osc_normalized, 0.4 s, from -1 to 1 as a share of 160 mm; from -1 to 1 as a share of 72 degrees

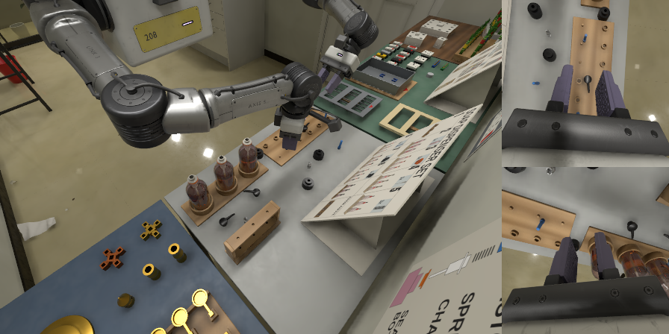R 525 53 155, -1 -1 -100, 50 -87 0, 26. L 470 270 206, -5 -70 -71, -100 7 0, 32. Base. Camera 789 -329 608, -47 41 -78, 69 73 -3

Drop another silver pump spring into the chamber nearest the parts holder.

[0.198, 0.380, -0.391, 0.000, 0.000, 0.000, 0.45, 0.000, 0.000, 0.000, 0.000, 0.000, 0.000, 0.31, 0.000, 0.000, 0.000]
